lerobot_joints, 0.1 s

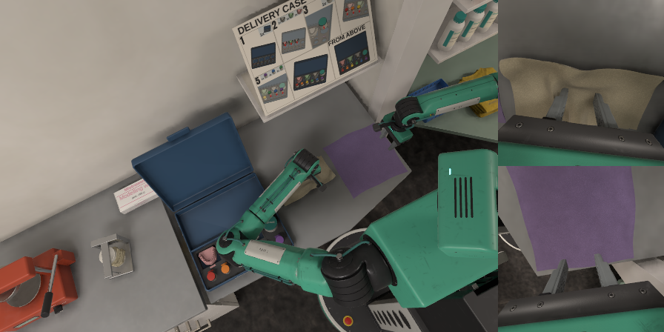R joints 74 54 -96 125 -107 72 -17, 436 -190 82, 0 14 -99, 100 0 0, 46. L joints 47 39 -72 114 54 -92 69, 468 146 14, 4 0 -100, 0 100 0, 43. Torso joints 732. Base. Camera 55 383 1365, 39 -5 -92, -43 -89 -14
{"right_j1.pos": 74.1, "right_j2.pos": 54.0, "right_j3.pos": -96.5, "right_j4.pos": 125.4, "right_j5.pos": -107.2, "right_j6.pos": 72.2, "right_j7.pos": -16.8, "right_grip.pos": 42, "left_j1.pos": 46.6, "left_j2.pos": 38.9, "left_j3.pos": -71.7, "left_j4.pos": 114.3, "left_j5.pos": 53.8, "left_j6.pos": -92.4, "left_j7.pos": 68.7, "left_grip.pos": 39, "t1.pos": 731.7, "forward.pos": 0.0, "left.pos": 0.0, "turn_left.pos": 0.0}

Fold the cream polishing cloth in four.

{"right_j1.pos": 74.1, "right_j2.pos": 54.0, "right_j3.pos": -96.5, "right_j4.pos": 125.4, "right_j5.pos": -107.1, "right_j6.pos": 72.2, "right_j7.pos": -16.8, "right_grip.pos": 42, "left_j1.pos": 46.6, "left_j2.pos": 38.9, "left_j3.pos": -71.7, "left_j4.pos": 114.1, "left_j5.pos": 53.7, "left_j6.pos": -92.3, "left_j7.pos": 68.6, "left_grip.pos": 46, "t1.pos": 731.5, "forward.pos": 0.0, "left.pos": -0.2, "turn_left.pos": 0.0}
